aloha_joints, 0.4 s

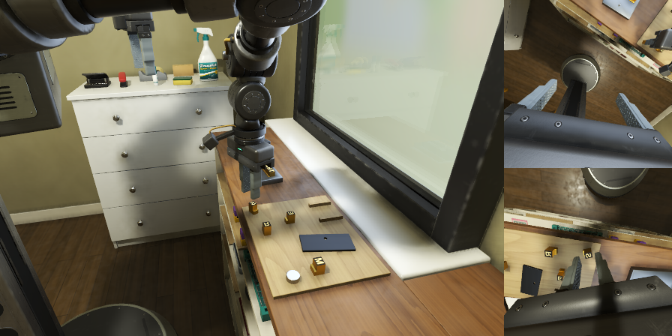R joints 100 35 -124 115 -61 -4 -20, 457 -268 70, 0 0 -100, -10 100 0, 26. L joints 137 -5 -100 120 -52 32 -138, 315 -36 323, 0 0 -100, 0 -100 0, 110. Torso joints 799. Camera 172 -784 424, 44 78 -45, 87 -50 -2
[2.388, -0.087, -1.750, 2.100, -0.900, 0.563, -2.401, 1.00, 1.743, 0.619, -2.172, 2.006, -1.060, -0.074, -0.343, 0.24, 0.799]

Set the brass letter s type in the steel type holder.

[2.388, -0.088, -1.750, 2.100, -0.900, 0.563, -2.401, 1.00, 1.725, 0.618, -2.176, 1.994, -1.050, -0.087, -0.354, 0.23, 0.800]
